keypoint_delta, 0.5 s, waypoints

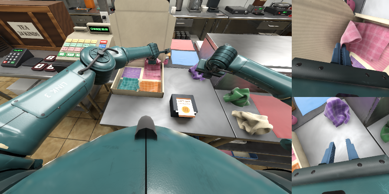R 318 341 430, 28 77 58, 90 0 -43, 30. L 49 367 644, 8 60 80, -6 80 -59, 3. Base. Head 0 52. Camera 497, 0 79 62, 100 0 0

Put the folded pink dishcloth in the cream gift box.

R500500500 L498521479494541452495555454 B500500500 E499500
